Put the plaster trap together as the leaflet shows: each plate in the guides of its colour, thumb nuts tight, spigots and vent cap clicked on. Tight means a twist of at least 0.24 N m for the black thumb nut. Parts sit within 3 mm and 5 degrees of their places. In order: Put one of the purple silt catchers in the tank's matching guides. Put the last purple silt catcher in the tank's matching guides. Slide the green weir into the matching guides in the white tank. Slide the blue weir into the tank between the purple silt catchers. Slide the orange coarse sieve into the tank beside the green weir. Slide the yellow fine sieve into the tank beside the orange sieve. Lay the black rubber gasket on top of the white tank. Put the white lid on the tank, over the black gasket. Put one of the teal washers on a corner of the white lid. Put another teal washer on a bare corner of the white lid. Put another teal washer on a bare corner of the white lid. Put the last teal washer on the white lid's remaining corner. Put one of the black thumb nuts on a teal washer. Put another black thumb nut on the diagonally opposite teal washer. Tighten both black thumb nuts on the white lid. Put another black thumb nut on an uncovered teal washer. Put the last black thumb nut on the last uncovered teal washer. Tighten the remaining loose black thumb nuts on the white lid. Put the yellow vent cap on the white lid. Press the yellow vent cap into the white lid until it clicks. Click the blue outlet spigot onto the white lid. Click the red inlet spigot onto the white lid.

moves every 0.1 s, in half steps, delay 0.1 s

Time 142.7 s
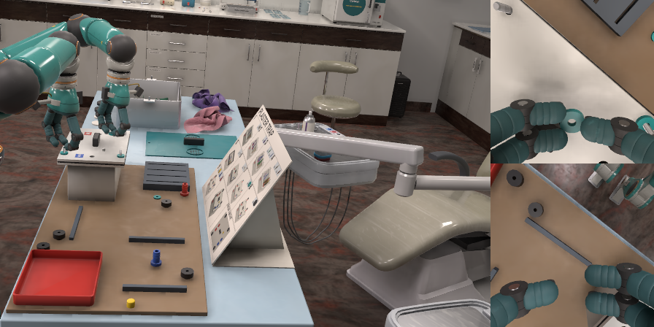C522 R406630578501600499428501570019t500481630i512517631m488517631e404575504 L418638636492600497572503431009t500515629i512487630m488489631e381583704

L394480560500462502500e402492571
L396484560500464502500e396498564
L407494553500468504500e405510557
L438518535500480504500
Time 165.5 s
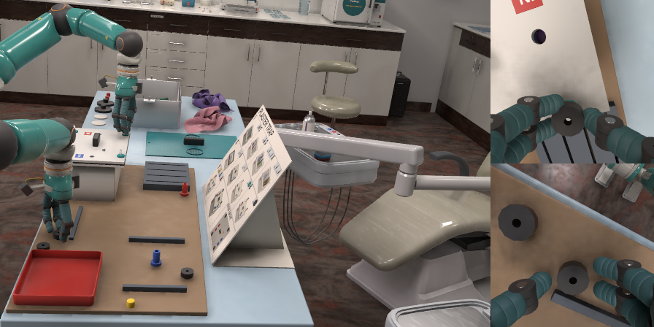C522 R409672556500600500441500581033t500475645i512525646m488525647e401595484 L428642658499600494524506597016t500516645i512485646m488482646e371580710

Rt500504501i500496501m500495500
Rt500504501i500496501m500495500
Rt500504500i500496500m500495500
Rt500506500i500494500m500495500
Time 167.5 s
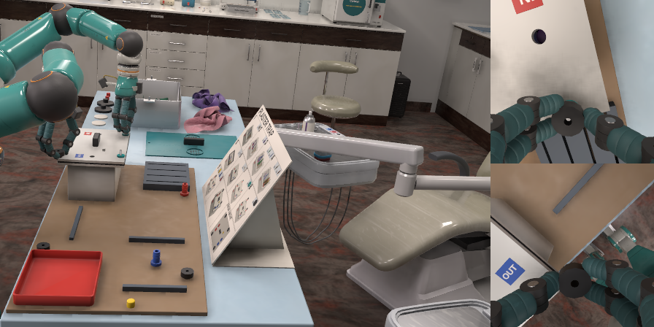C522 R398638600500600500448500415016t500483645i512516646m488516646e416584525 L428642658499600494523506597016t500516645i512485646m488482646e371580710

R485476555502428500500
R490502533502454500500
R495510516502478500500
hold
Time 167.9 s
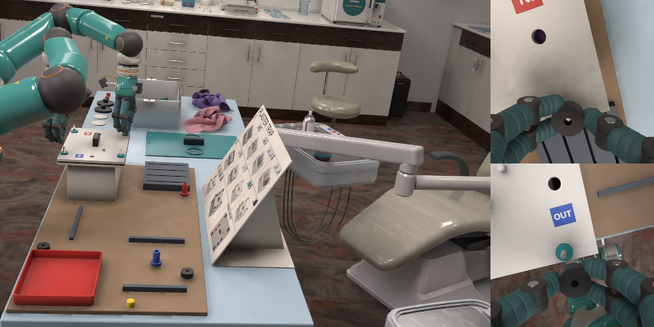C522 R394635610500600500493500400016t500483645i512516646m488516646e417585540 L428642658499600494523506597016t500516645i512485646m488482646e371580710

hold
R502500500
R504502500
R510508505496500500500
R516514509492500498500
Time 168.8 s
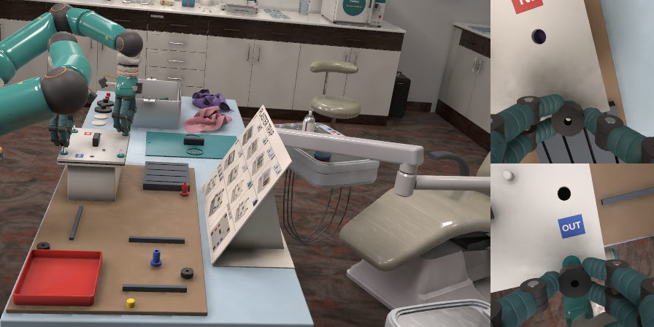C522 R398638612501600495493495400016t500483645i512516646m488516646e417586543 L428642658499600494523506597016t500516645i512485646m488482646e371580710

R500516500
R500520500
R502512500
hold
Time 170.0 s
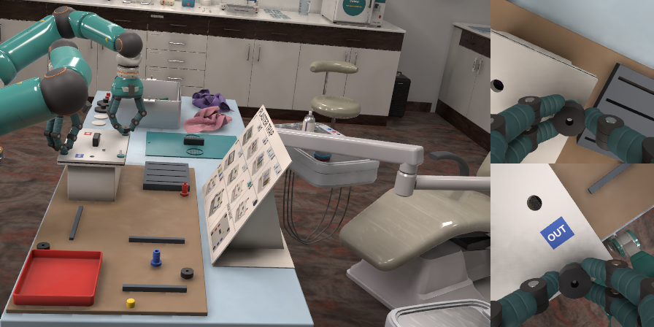C522 R398641612501600499451499413015t500483645i512516646m488516646e417586541 L429642658500600499594500535015t500517645i512486645m488483645e374582709

R500500498500552500500 L496502494500616500500t500472485i500516493m500524489
R500500498500552500500 L496502494498614500500
R502500498500552500500 L494502494500614500500e504510502
R500500498500552500500 L494502496500616502500
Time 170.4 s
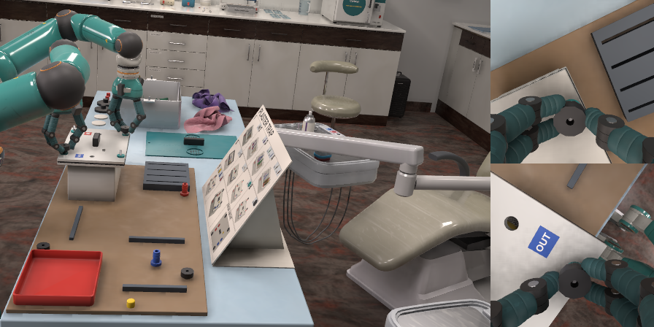C522 R398641612500600500419500442015t500483645i512516646m488516646e415582539 L429642657500600500583500444015t500517645i512486645m488484645e375585710

R500500498500552500500 L494502496500616502500e502506502
R500500498500552500500 L492502496498614502500
R500500498500552500500 L492502498498614502500
R500500498500552498500 L492502500498616502500e500508504
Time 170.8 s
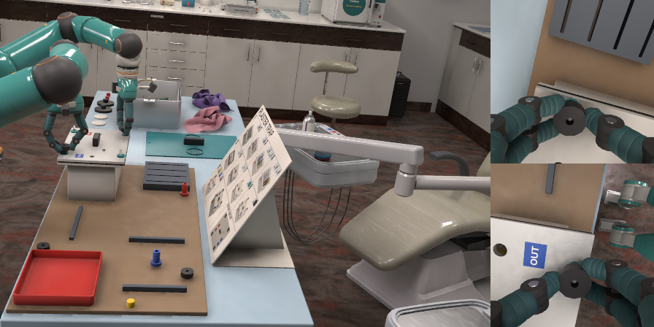C522 R398641612500600500404500473015t500483645i512516646m488516646e414579539 L429642657500600500522500403015t500517645i512486645m488483645e376586710

R500500498500552498500 L492502500500616500500
R500500498500552500500 L492502500500616500500
R500500498500552500500 L494502502498616502500
R500500498500550500500 L494502502500616502500e500512506
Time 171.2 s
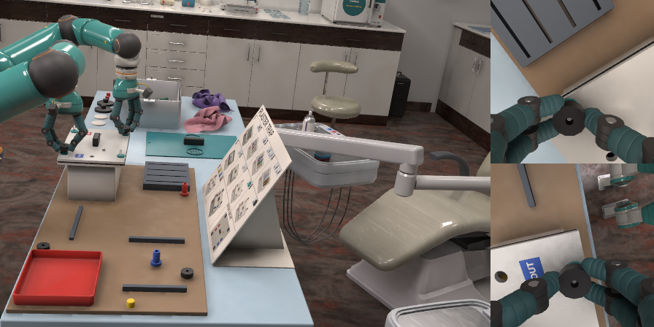C522 R398641612500600500401500511015t500483645i512516646m488516646e412576538 L428642657501600500441501419015t500517645i512486645m488483646e376588711

R500500498498552500500 L494502504500616502500
R500500498498552500500 L496502504500616502500e500508504
R500500498500548500500 L496502504500606502500
R500500498500530500500 L498502502500566502500
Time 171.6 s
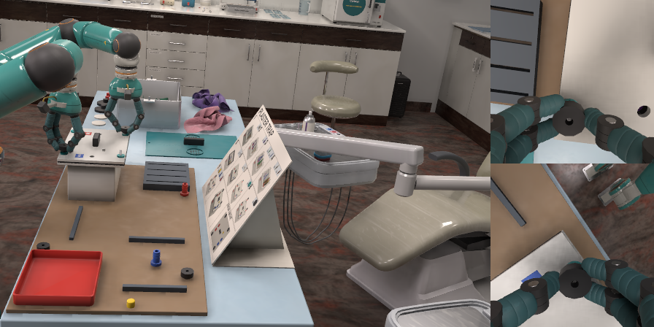C522 R398641611500600500414500552015t500483645i512516646m488516646e410572538 L428642657501600500400501502015t500516645i512486645m488483646e377591712

L498502502500524502500
hold
hold
Rt500521490i500483493m500482493 Lt500479490i500513495m500519492
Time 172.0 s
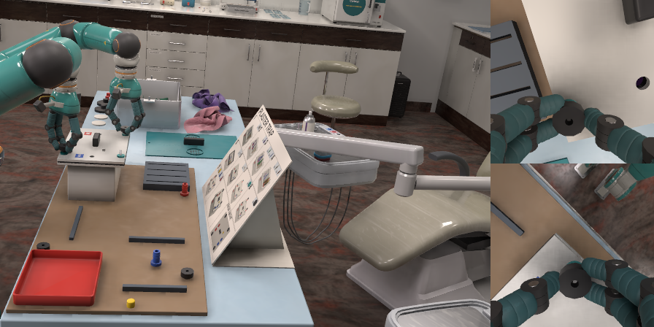C522 R398641611500600500419500559017t500483645i512517646m488517646e410572538 L428642657501600500402501522016t500517645i512485646m488482646e377591712

Rt500507497i500494498m500494498 Lt500493498i500505499m500507498
Rt500499500i500501500m500501500 Lt500501500i500499500m500499500
Rt500498500i500502500m500502500 Lt500502500i500498500m500498500
Rt500497500i500503500m500503500 Lt500503500i500497500m500497500
Rt500496500i500503500m500503500 Lt500504500i500496500m500497500
Rt500494500i500506500m500506500 Lt500506500i500492501m500495500
Ri500507500m500506500 Li500492501m500494500
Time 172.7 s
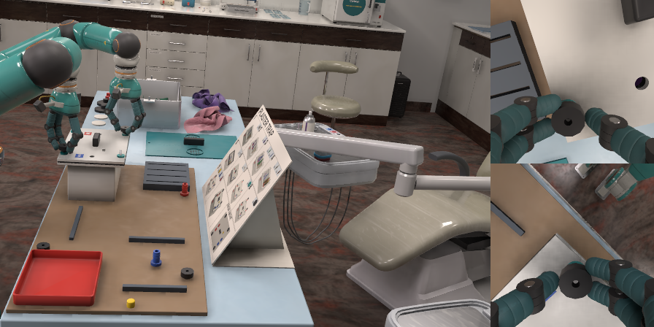C522 R398641611500600500419500559023t500480645i512519646m488520646e410572538 L428642657500600500402500522022t500520645i512482645m488479646e377591712

R500500502i500504500m500505500 Li500492501m500496500
Rm500502500 Li500497500m500499500
R500500500500492500500 L500500500500494500500t500501500i500500501
R500500500500456500500m500499500 L500500498500458500500i500501500
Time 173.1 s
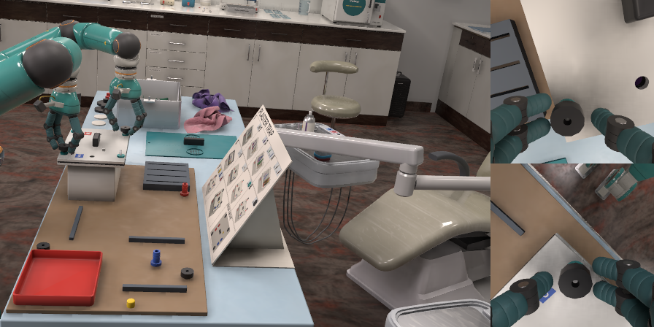C522 R398641611500600500419500558033t500475645i512525646m488525647e410572538 L427642657500600500402500521034t500525645i512474646m488474646e377591712

R500500502500416500500 L500500498500418500500i500501500e496488498
R502502502500394500500e516528501 L502500498500400500500m500501501
R502502500500390500500 L502498500500396500500
R500500502502390500500 L500498498500394498500
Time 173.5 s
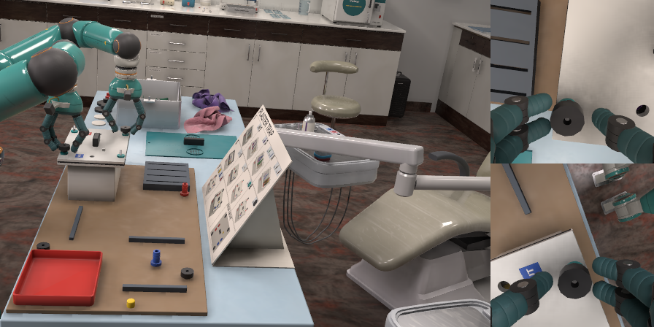C522 R398641612500600500400500500033t500475645i512525646m488525647e413578539 L428643657500600500407500463033t500525645i512475647m488475646e376589711

R498500502502390500500 L500500498502394498500
R498500502500390498500 L500502500502396500500e498488496
R500500502500390498500 L502500500500396500500
R500500502500390500500 L502498500500396500500
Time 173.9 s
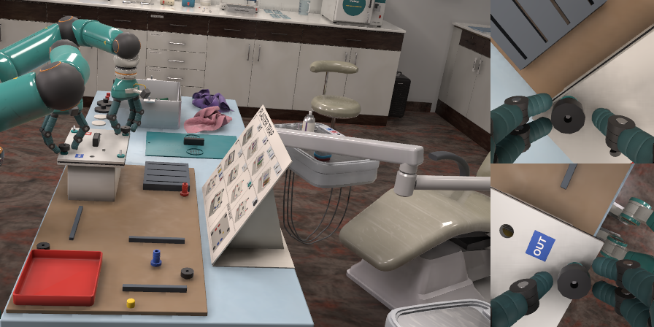C522 R398641612500600500424500435032t500475645i512525646m488525647e416583539 L428643657500600500451500413033t500525645i512475647m488475647e376588711

R498500500500390500500 L502502500500396500500
R498500500500390500500e508524502 L502502500500394500500e496486496
R498500500500392500500 L500500500500396500500
R498500500502392500500 L500498500502396500500
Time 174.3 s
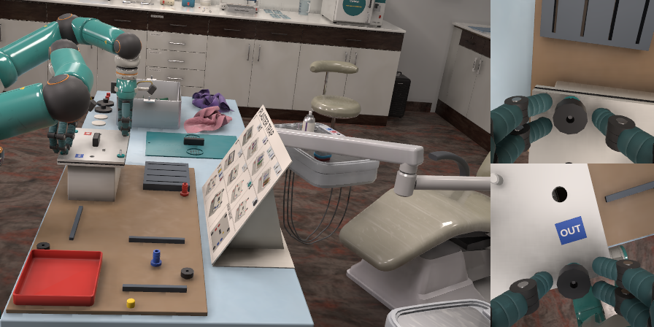C522 R398641612500600500496500400032t500475645i512525646m488525646e418589540 L428643657500600500527500404033t500525645i512475647m488475647e375586710

R498500500502390500500 L502500500502396500500
R500502498500390500500 L502500500500396500500e496488496
R500502500500392498500 L500500502500396500500
R498500500500390498500e504516504 L500500502500396500500
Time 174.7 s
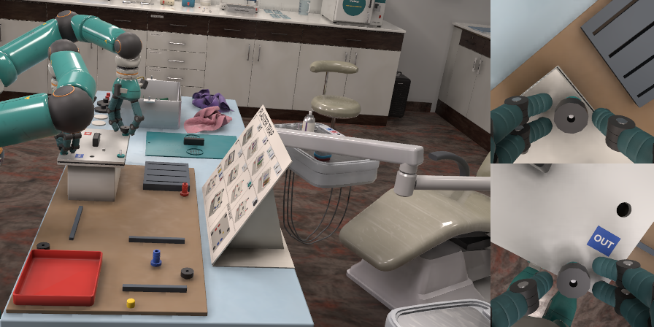C522 R398641612500600500577500436032t500475645i512525646m488525646e420597542 L428643657500600500591500459033t500525645i512475647m488475647e375583709

R498498498500390500500e498494500 L500500502502396500500
R500500498500390500500e500498496 L500500500502396500500
R500502498500392500500 L500500500500396500500
R500500498500390500500e500498496 L500500502500394500500
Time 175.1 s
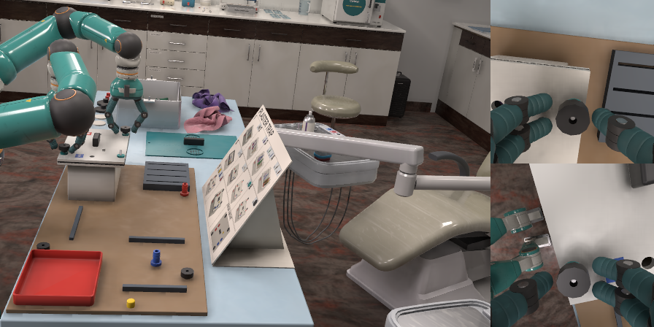C522 R397641611500600500599500512032t500475645i512525646m488525646e421599542 L428642657500600500594500534033t500525645i512475647m488475647e374581709

R502500500502398500500t500503500i500497500m500496500e498492496 L498500502500402500500t500497501i500504500m500505500
R500500500502434500500t500504500i500496500m500495500 L498500500500438500500t500496501i500505500m500506500
Ri500496500 Lt500496500i500505500
Rt500504500i500496500m500495500 L502498500t500494500i500505500m500506500
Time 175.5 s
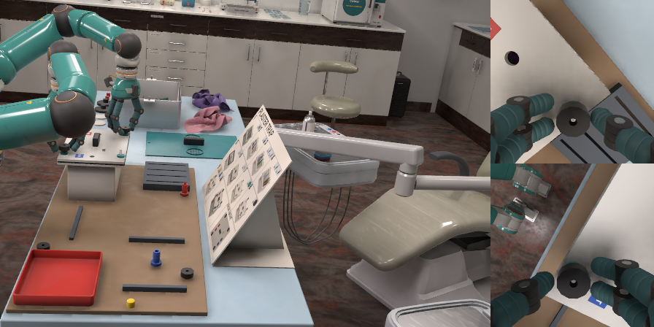C522 R397641611500600501575500566027t500478645i512522646m488521647e421598542 L428643657500600500561500579027t500523646i512478647m488479647e373580709

Rt500504500i500496500m500495500 Lt500499500i500505500m500506500
Ri500496500m500495500 Li500505500m500506500
Rt500499500i500496500m500498500 Li500505500m500501499
Rt500504499i500497499m500496499 Li500505500
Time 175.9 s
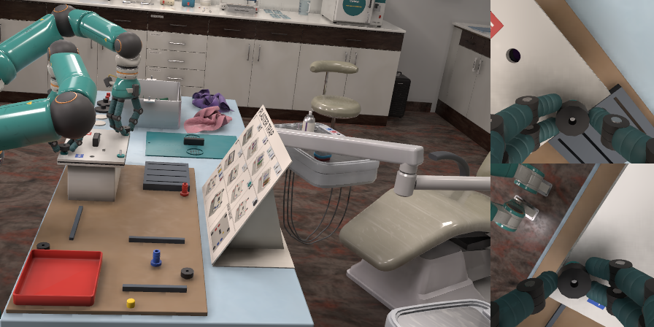C522 R397641611500600501576500565021t500479645i512519647m488518647e421598542 L428642657500600499561501579022t500523646i512484647m488483647e373580709

Rt500516494i500488496m500487495 Lt500498499i500501500m500503499
R500500500t500526487i500481492m500480491 Lt500486495i500508497m500512496
Rt500521491i500485494m500484493 Lt500478490i500515493m500519493
Rt500521491i500484494m500483494 Lt500477490i500516493m500519493
R500498500500508500500t500520491 L500500500500506500500
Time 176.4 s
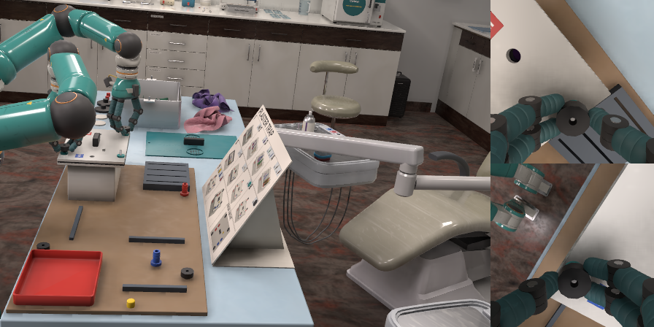C522 R397642611500600500576500565017t500482644i512517646m488516646e421598542 L428642657500600500561500579018t500521645i512486646m488485647e373580709

R500498500498546500500 L500500500500542500500
R500498502498588500500 L502500498500580500500e502502500
R500498502500608500500 L502500498500596500500
R500500502500614500500e492470492 L502500498500602500500
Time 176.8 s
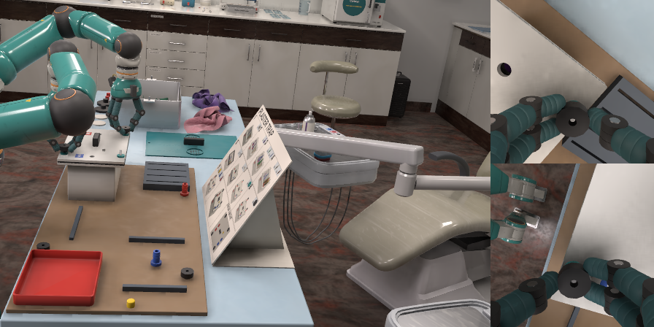C522 R397641611500600500593500537017t500482645i512517646m488516647e420596542 L428643657500600500582501558017t500520645i512486646m488485647e374581709

R500500502500614500500t500523489i500482493m500481492 L500500496500604500500t500476489i500517492m500521491
R502498502500614500500t500526487i500480491m500479490 L500500496498602500500t500473487i500519491m500523490
R502500502500614502500t500528485i500478490m500477489e488466493 L500500496498602500500t500471485i500521490m500525488
R502500502500614500500 L500500494498602500500
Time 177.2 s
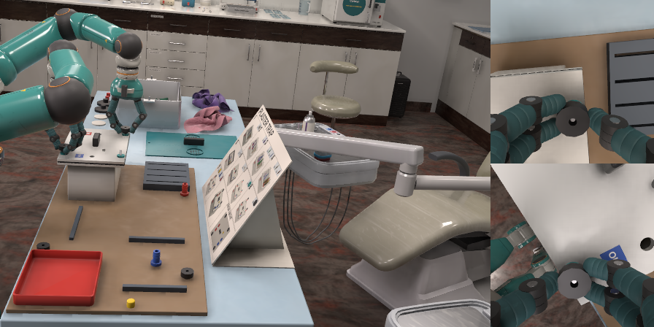C522 R397641612500600500589500455017t500482645i512517646m488516646e418590541 L428643658499600500599501486017t500520645i512486646m488485647e375583709

R502498500500614500500i500478491m500478490 L498500494500604500500e504506500
R502498500500612500500 L498500494498602500500
R504498500500614500500 L496500494498602500500
R504498500500612500500 L496498494498602500500e502506502
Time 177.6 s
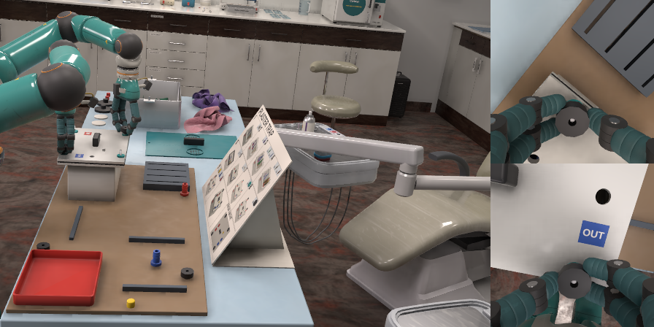C522 R397642612500600500516500401016t500483644i512517646m488515646e415581540 L429643657500600500555500416017t500519645i512486646m488485647e376586710

R504498498500614500500 L494500494500604500500
R504500498500614500500 L494500494498602500500
R502500498500614500500e478462497 L494500496498604502500
R502498498500614498500 L492500496498604502500e500506502
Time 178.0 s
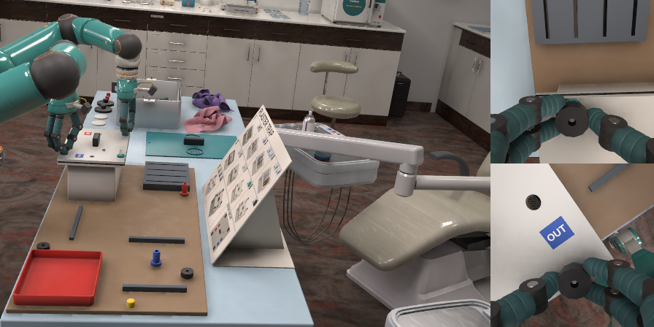C522 R398642612499600500446500416016t500483644i512517646m488515646e413577539 L429643657501600501492501400017t500519645i512486646m488485647e376587711

R502498496500614498500 L492500496500602502500e500504502
R502500496500614500500 L492500498500602502500e500504502
R502500496498614500500 L492500500498602502500
R502498496498606500500 L492500500498596502500
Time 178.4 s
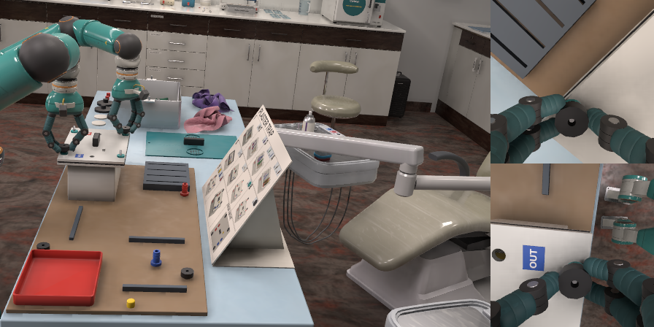C522 R398642612500600500401500485016t500483644i512517646m488516646e407568539 L429643657501600501425501434016t500519644i512486646m488484647e376589711

R502500498500566500500 L492500500500560502500
R500500498500524500500 L494500500500522502500
hold
hold
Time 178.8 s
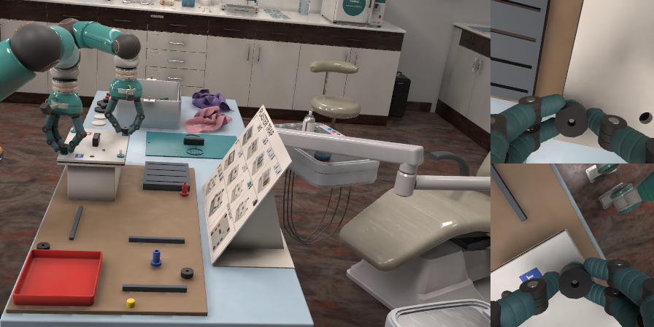C522 R398642612499600501406499535016t500483644i512517646m488516646e404564539 L428643657501600500403501474016t500519644i512486646m488484647e377590711

Rt500521491i500482493m500482493 Lt500479491i500517493m500521492
R502500498500500498500t500507497i500494498m500494498 Lt500493498i500506498m500507498
Rt500499500i500501500m500501500 Lt500501500i500499500m500499500
Rt500498500i500502500m500502500 Lt500502500i500498500m500498500
R500500500t500497500i500502500m500502500 Lt500503500i500498500m500498500
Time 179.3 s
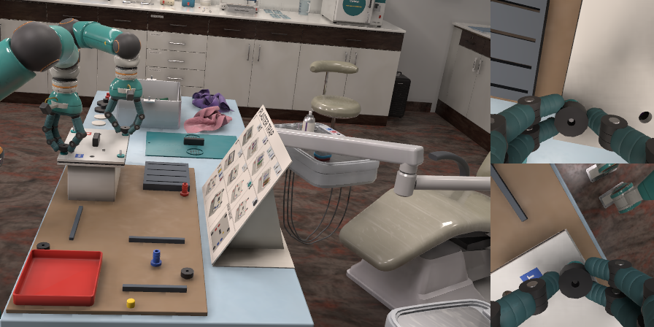C522 R398642612500600501407500536020t500482644i512520646m488518647e404564539 L428643657501600500403501474020t500520645i512484647m488482648e376590711

Rt500496500i500503500m500503500 Lt500504500i500497500m500497500
Rt500495501i500504500m500507500 Lt500505500i500493499m500493499
Rt500496501i500504500 Lt500503500i500492499
Rt500497501i500502500m500504500 Li500494500m500496499
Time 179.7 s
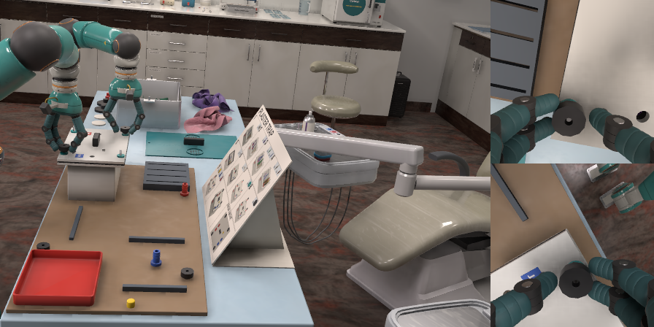C522 R398642612500600500406500535028t500477645i512523647m488522647e404564540 L428643657500600500404500474029t500525645i512479646m488477647e376590712

L500500500500500500500i500498501m500499500
R500500500500492500500t500498500 L500500500500494500500m500501500
R500500500500454500500t500499500 L500500500500458500500
R500500500500412500500 L500498498500420500500
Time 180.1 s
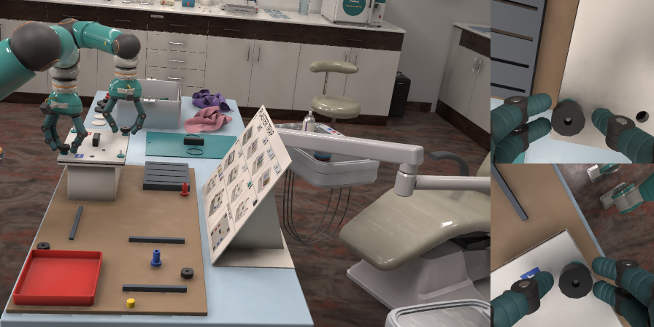C522 R398642612500600500406500533032t500475645i512525647m488525647e404564540 L427643657500600500404500472033t500525645i512475647m488475647e376590712

R500500502500390500500 L502498498500402500500e498484494
R500498502500386500500 L502498498502400500500
R500498502500386500500e520530501 L502498498502398500500
R500500502500388500500 L500500500500398500500
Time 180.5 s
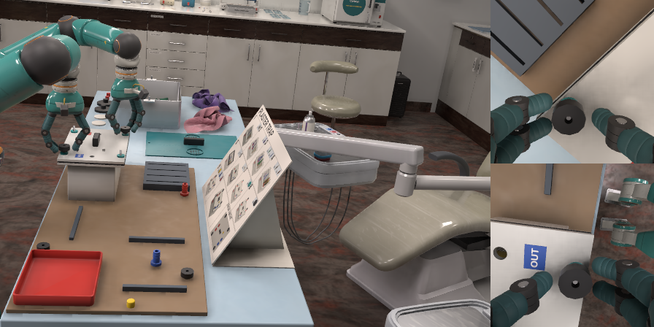C522 R398641612500600500412500452033t500475645i512525647m488525647e411573539 L428642657500600500449500414033t500525645i512475647m488475647e376587710

R498500502500386500500 L502500500500398498500
R498502500500386500500 L502500500500396500500
R498500500502386500500e514530501 L502498500500396500500e496488498
R498500500502386500500 L500500500502398500500
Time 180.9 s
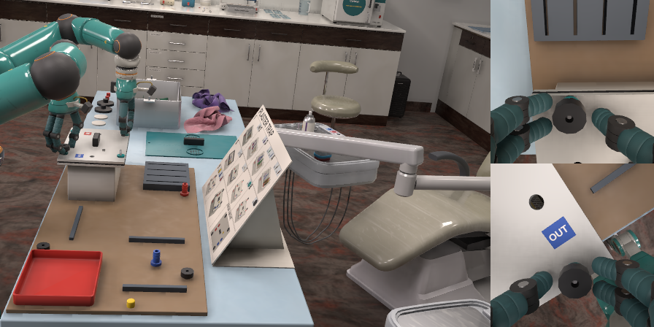C522 R398641612500600500477500403033t500475645i512525647m488525647e414580539 L428642657500600500523500403033t500525645i512475647m488475647e376586710

R498500500500386498500 L500500500502398500500
R498500500500386498500 L502500500500398500500
R500500500500386500500e512528503 L502500502500398500500e494484496
R498500500500386500500 L500500502502398500500
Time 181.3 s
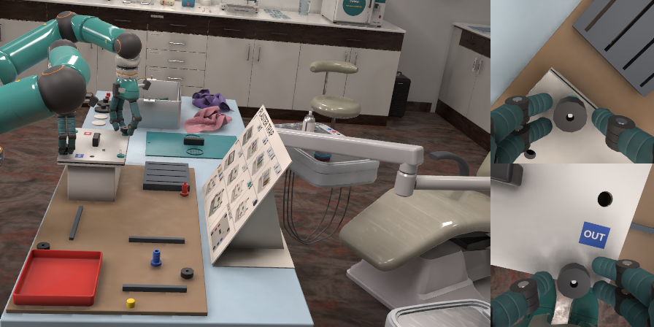C522 R398641612500600500549500413033t500475645i512525647m488525647e417585540 L428642657500600500578500437033t500525645i512475647m488475647e375585710

R498500500500386500500 L500498500502398500500
R498502498500386500500 L500500502500398500500
R500500498500388500500e508526504 L500500502500398500500
R500500498500388500500 L500500502502398500500
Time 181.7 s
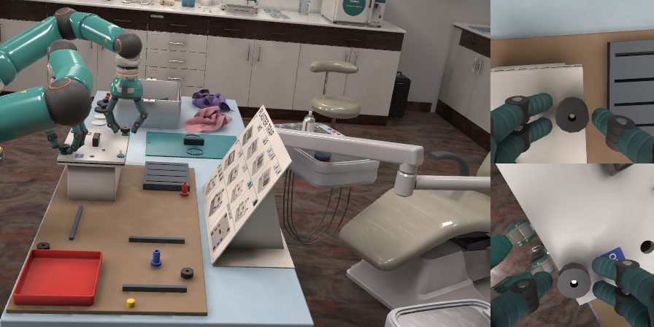C522 R397641612500600500599500489033t500475645i512525647m488525647e419593541 L428642657500600500599500517033t500525645i512475647m488475647e374582709

R500500498502386500500 L498500500502398500500
R500502498500394500500t500504500i500496500m500495500e506524502 L498502500500404500500t500497501i500505500m500504500e494488496
R500500500500434500500t500505500i500495500m500494500 L500500500500440500500t500496501i500506500m500505500
R500498500500476500500i500495500 Lt500496500m500505500
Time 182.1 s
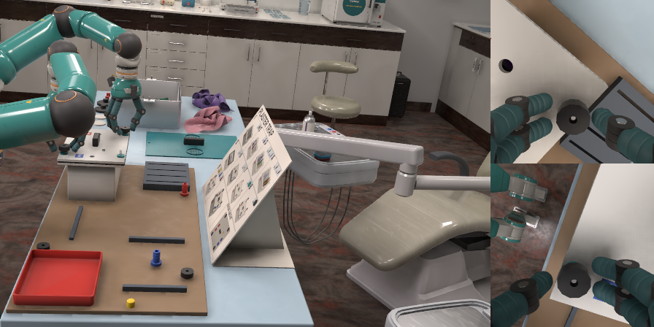C522 R397641611500600500582500557032t500475645i512524647m488524647e421598542 L428643657500600500568500573032t500525645i512476647m488476647e374580708

Rt500505500i500495500m500494500 Lt500494500i500506500m500505500
Rt500505500i500495500m500494500 L500500500500500500500t500499500i500506500m500505500
Rt500505500i500495500m500494499 Li500506500m500505500
Rt500499500i500498500m500499499 Li500501499m500505500
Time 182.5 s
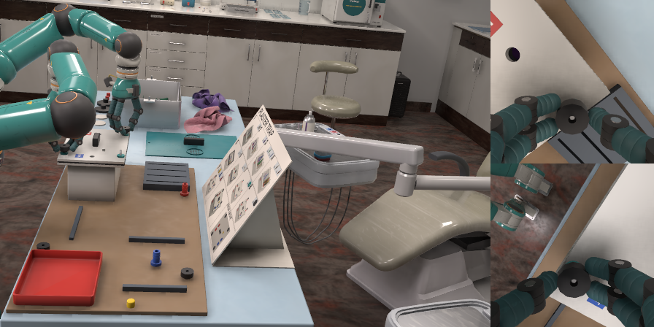C522 R397641611500600500575500566020t500481646i512518647m488518647e421598542 L428642657500600500561500579022t500522646i512483647m488482647e373579708

Rt500511495i500492497m500490496 Li500500499m500505500
Rt500522489i500483493m500481492 Lt500492498i500506498m500504499
Rt500530484i500477489m500475489 Lt500481493i500515495m500512495
Rt500524488i500482492m500480492 Lt500476489i500519492m500516492
Rt500520491i500485494m500484494 Li500518493
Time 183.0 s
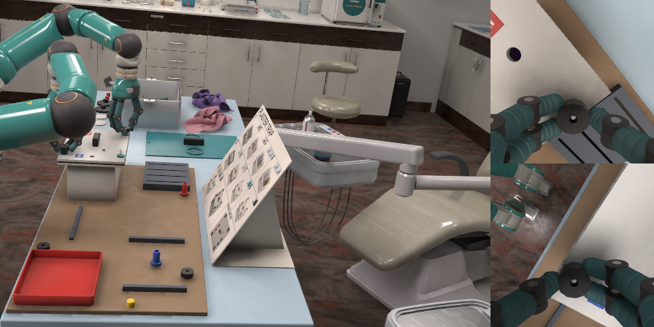C522 R397641611500600500576500565015t500483645i512516646m488516646e421598542 L428642657500600500561500579018t500521646i512485647m488486647e373580708

R500500502500508500500 L500500502500506500500t500477490i500519493m500516493
R500500502500546500500 L500500500500542500500
R500500502500588500500 L500500500500580500500
R500500502500608500500e492470494 L500500500500598500500
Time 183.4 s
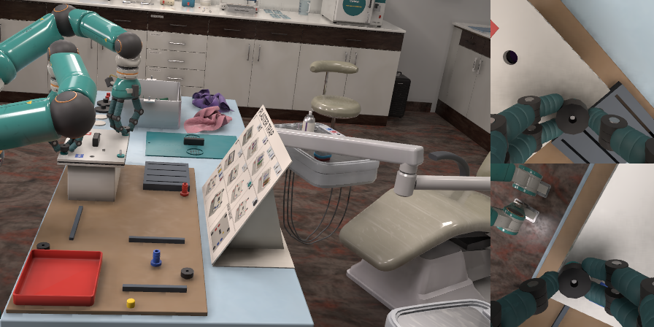C522 R397641611500600500584500554016t500483645i512516646m488516646e420597542 L428642657500600500571500571017t500520645i512485647m488486646e374580708

R500500502500612502500t500522490i500484494m500483493 L500500500498600500500
R502500502500614502500t500524488i500482492m500480491 L500500498498602500500e502506502
R502500502498616500500t500521490i500484494m500482493 L500500498498604500500
R502500502498614500500t500524488i500482492m500480492 L500500498500602498500t500478491i500519492
